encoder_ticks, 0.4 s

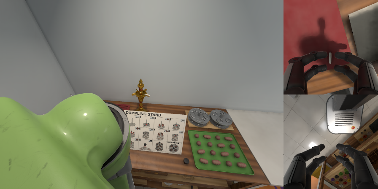R joints -10 -48 15 120 147 105 67, 191 -176 808, 0 0 -100, 0 100 0, 29, tips 18 -23 147, 18 23 146, -18 23 146, -18 -23 147. L joints 70 -17 48 67 42 -121 84, 210 551 854, 0 0 -100, 37 -93 0, 16, tips 18 16 131, 18 -16 131, -18 -16 130, -18 16 131. Torso joints 799. Base. Head 50 42. Camera 84 65 1653, 48 57 -67, 77 -64 0
1930,1497,2214,3416,3722,3238,2815,29,18,-23,147,18,23,146,-18,23,146,-18,-23,147,2843,1857,2590,2814,2524,668,2998,16,18,16,131,18,-16,131,-18,-16,130,-18,16,131,799,0,0,2048,2616,2526

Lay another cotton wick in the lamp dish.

1930,1498,2214,3416,3722,3238,2816,29,18,-23,147,18,23,146,-18,23,146,-18,-23,147,2842,1882,2543,2792,2481,734,2967,15,18,16,131,18,-16,130,-18,-16,130,-18,16,130,799,0,0,2048,2616,2526
